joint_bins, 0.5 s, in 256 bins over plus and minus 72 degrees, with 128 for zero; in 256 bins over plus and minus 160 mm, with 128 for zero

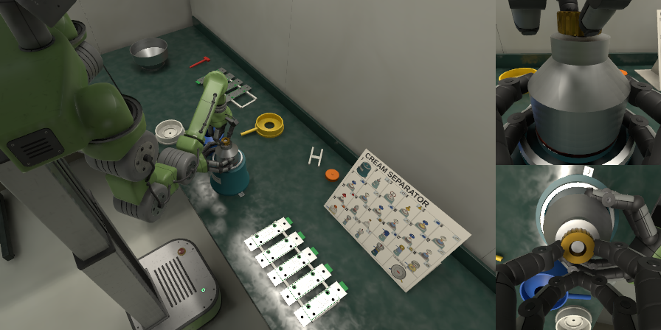R joints -35 -4 63 55 116 152 -45, 442 59 1035, -1 0 -100, -96 -29 1, 20, tips 18 -18 145, 18 18 145, -18 2 145, -18 -4 145. L joints -48 -37 21 87 66 48 8, 442 41 958, 99 -13 -10, -13 -99 0, 78, tips 18 47 147, 18 -47 147, -18 -46 146, -18 47 147. Torso joints 833. Base. Camera 58 -735 1919, 34 54 -77, 83 -55 -2

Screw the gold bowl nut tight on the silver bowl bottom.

129 131 126 128 127 129 162 10 128 128 128 128 128 128 128 128 128 128 128 128 128 128 128 130 129 128 126 127 128 128 128 128 128 128 128 128 128 128 128 128 125 128 128 128
